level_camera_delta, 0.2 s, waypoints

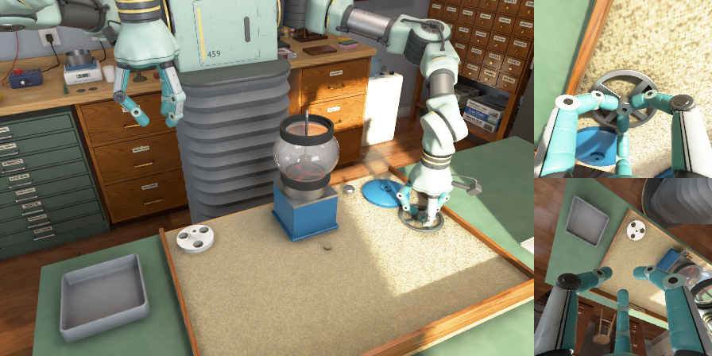R -185 256 594, 0 100 0, 92 0 38, 36, tips 0 -26 147, 22 13 147, -22 13 147. L 351 594 726, 0 100 0, -13 0 -99, 19, tips 0 19 133, 14 -8 133, -14 -8 133. Base. Camera 1393, -2 55 84, 100 3 0

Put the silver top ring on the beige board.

R499500500500500500501i500500500m500500500 L501491500500500499509t500506499i505496499m494497499 B500499500
